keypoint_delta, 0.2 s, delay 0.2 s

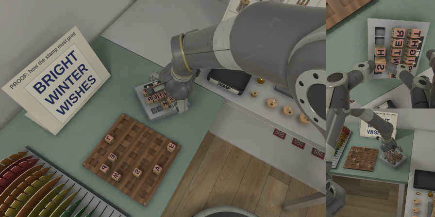R 60 683 427, -7 99 16, -43 -17 89, 17, tips 0 -21 175, 30 95 176, 0 19 177, -30 95 176. Camera 749, 4 87 49, 100 -5 0

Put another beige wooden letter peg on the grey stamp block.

R500514500493497513506502487t500508497i500499499m500488496r500500500
